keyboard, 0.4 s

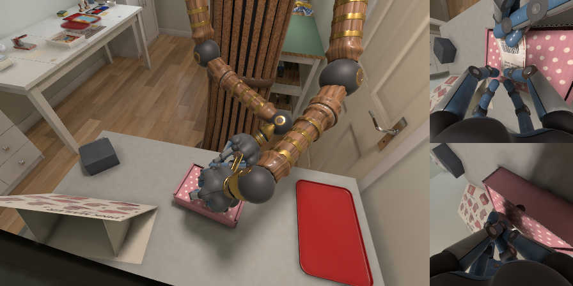R 24 634 424, -78 53 -34, 47 12 -88, 0, tips 0 9 174, -17 17 168, -20 -12 171, 0 -23 177. L -17 626 335, -43 82 38, 85 23 47, 20, tips 0 20 179, 20 0 179, 0 -20 179, -20 0 179. Base. Camera 751, 3 75 66, 100 -3 0

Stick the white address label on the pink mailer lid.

R> f1 w1 e5 L> a4 f15 w4 x1
